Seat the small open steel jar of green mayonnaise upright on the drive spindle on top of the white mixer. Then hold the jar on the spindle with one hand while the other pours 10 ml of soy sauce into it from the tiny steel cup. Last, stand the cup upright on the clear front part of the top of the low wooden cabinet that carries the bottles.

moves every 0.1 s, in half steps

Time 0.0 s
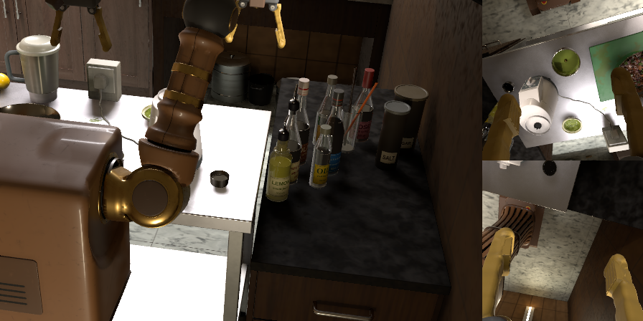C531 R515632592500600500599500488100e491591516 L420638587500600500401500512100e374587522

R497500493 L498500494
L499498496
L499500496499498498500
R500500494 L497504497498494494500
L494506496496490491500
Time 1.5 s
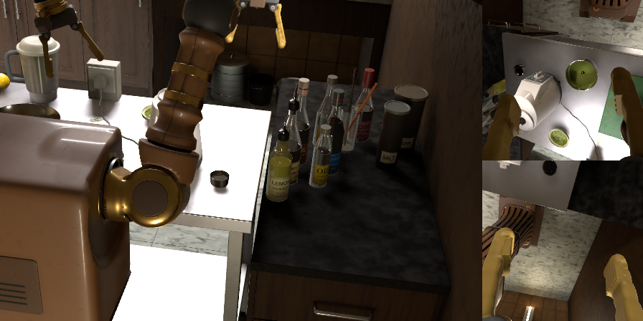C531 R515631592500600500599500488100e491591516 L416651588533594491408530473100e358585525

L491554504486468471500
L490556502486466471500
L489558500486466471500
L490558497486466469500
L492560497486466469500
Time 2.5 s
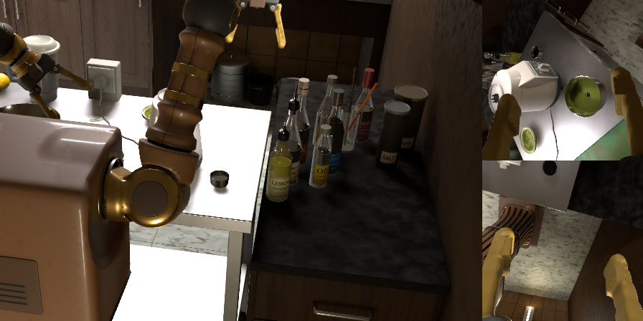C531 R515631592500600500599500488100e491591516 L414677590572569500451551430100e333595537

L496564500486466471500
L496564500486466471500
L496566500486466471500
L494568500486466471500
L494568500486466469500
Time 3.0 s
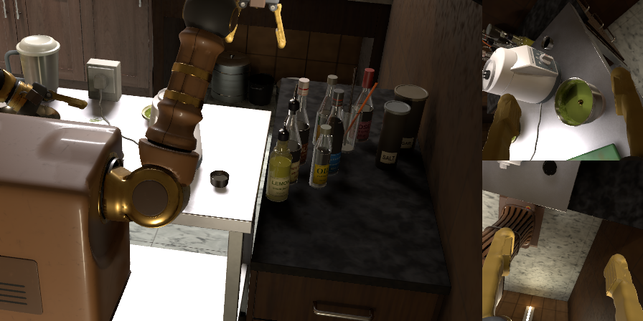C531 R515631592500600500599500488100e491591516 L413691590584553512479551416100e315615547

L496564500486468469500
L496562501486468469500
L495560504486466471500
L495560504486466471500
L494558507486466471500
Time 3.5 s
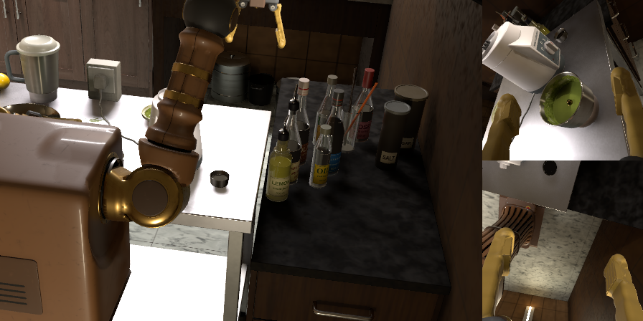C531 R515631592500600500599500488100e491591516 L413703591589538527509543410100e298652550

L494556507486466471500e486684471
L496554506486466471500e500670463
L500550504487466468500e511660457
L500546504487466468500e523654450
L502544506487466468500
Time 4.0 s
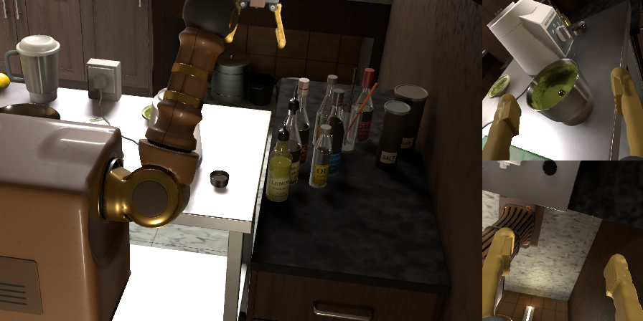C531 R515631592500600500599500488100e491591516 L413714593587524544536530412100e295686540

L502544506486464469500
L503544507486464469500
L505542507486464469500
L505536507488466470500
L505532507490470474500
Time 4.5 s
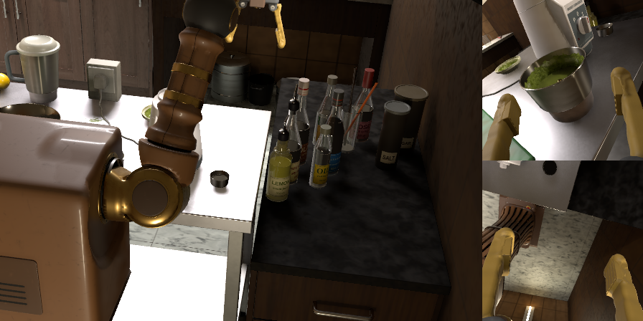C531 R515631592500600500599500488100e491591516 L414722595578512561560512421100e303713524

L505526507491474478500
L504520505491480482500
L503514503492484486500
L500508500496488491500
L501506497498492494500
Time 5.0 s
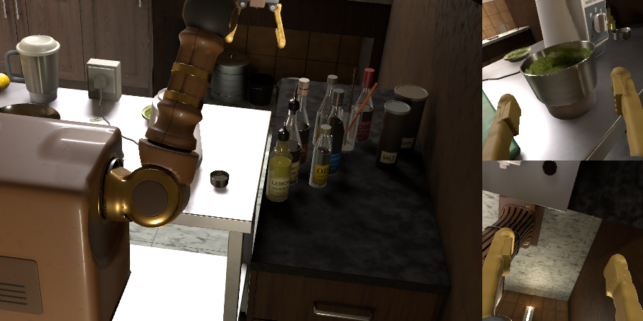C531 R515631592500600500599500488100e491591516 L414725597571508570570501429100e312725513

hold
L501500497
hold
hold
hold
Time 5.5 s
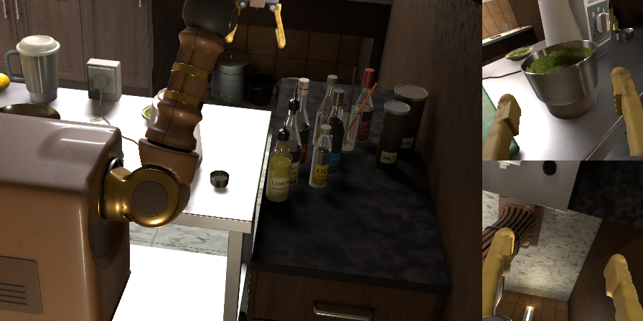C531 R515631592500600500599500488100e491591516 L414725597570507571571500430100e314727512

hold
hold
L500498494
hold
hold
